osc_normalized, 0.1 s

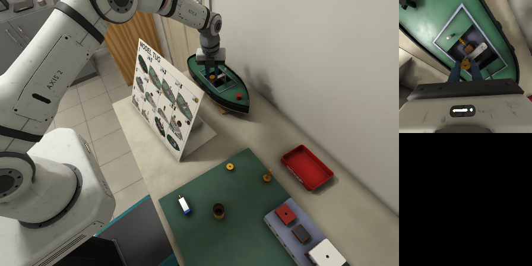R 720 164 107, 0 0 -100, 71 -71 0, 23. Base. Camera 307 -386 675, 28 50 -82, 79 -60 -10

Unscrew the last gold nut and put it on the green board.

[-0.003, 0.005, 0.004, 0.002, 0.003, 0.027, 0.70, 0.000, 0.000, 0.000]
